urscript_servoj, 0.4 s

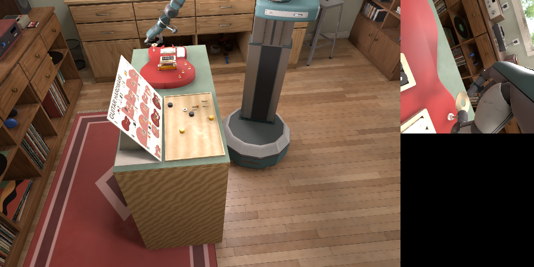R joints 78 67 78 -6 -32, 192 -677 960, -29 -21 -94, 60 -80 0, 18, tips 16 23 107, 17 68 108, 7 45 65. Torso joints 844. Base. Camera 1562 -25 1728, -67 -19 -72, -25 97 -2
servoj([1.3700, 1.1635, 1.3595, -0.1049, -0.5625])
rq_move(208)
set_thumb([0.016, 0.023, 0.107])
set_index([0.017, 0.068, 0.108])
set_middle([0.007, 0.045, 0.065])
set_torso([0.844])
set_base([0.000, 0.000, 0.0000])

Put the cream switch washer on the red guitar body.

servoj([1.4219, 1.2627, 1.2182, -0.0721, -0.5620])
rq_move(248)
set_thumb([0.016, 0.026, 0.106])
set_index([0.018, 0.063, 0.106])
